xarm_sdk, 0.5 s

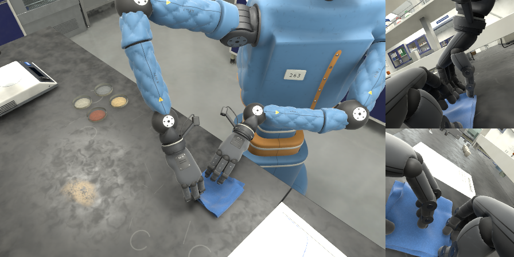R 473 -404 25, 4 5 -100, 91 42 6, 18, tips 17 29 124, 25 64 124, 6 64 125, -14 65 121. L 425 -342 30, 35 -47 -81, -78 33 -53, 30, tips 17 -23 123, 26 -69 124, 6 -70 124, -15 -71 121. Camera 870 -415 738, -66 2 -75, 4 100 -1
right.set_servo_cartesian([472.7, -404.1, 25.4, 176.8, -1.7, 114.7])
right.set_gripper_position(161)
right.move_thumb(17.1, 29.5, 123.7)
right.move_index(25.1, 64.3, 124.4)
right.move_middle(5.6, 63.9, 124.7)
right.move_ring(-14.2, 64.7, 121.0)
left.set_servo_cartesian([425.3, -341.9, 30.0, -146.8, -14.4, -122.4])
left.set_gripper_position(265)
left.move_thumb(16.6, -23.2, 123.4)
left.move_index(25.6, -69.5, 124.4)
left.move_middle(5.6, -69.7, 124.3)
left.move_ring(-14.7, -70.5, 121.4)

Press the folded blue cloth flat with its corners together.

right.set_servo_cartesian([482.7, -411.6, 18.0, 176.9, -1.9, 114.7])
right.set_gripper_position(162)
right.move_thumb(17.1, 29.2, 123.8)
right.move_index(24.9, 64.1, 124.8)
right.move_middle(5.6, 63.9, 125.1)
right.move_ring(-14.6, 64.8, 121.1)
left.set_servo_cartesian([425.7, -341.0, 24.4, -147.0, -14.1, -122.2])
left.set_gripper_position(363)
left.move_thumb(14.7, -12.2, 124.4)
left.move_index(25.6, -69.2, 124.5)
left.move_middle(5.6, -69.5, 124.5)
left.move_ring(-14.8, -70.5, 121.4)
